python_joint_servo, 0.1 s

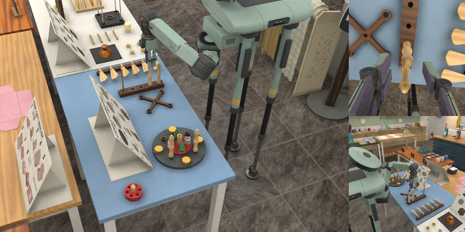R joints -62 114 58 123 52 101 104, 543 -50 181, 0 0 -100, 9 -100 0, 46. Torso joints 618. Base. Camera 1093 1553 1430, -29 -66 -70, -93 38 2
arm.servo_j([-1.090, 1.985, 1.015, 2.141, 0.916, 1.759, 1.820])
arm.gripper.move(0.046)
torso.move(0.618)
base.move(0.000, 0.000, 0.000)

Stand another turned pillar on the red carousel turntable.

arm.servo_j([-1.095, 1.969, 1.028, 2.168, 0.933, 1.742, 1.812])
arm.gripper.move(0.042)
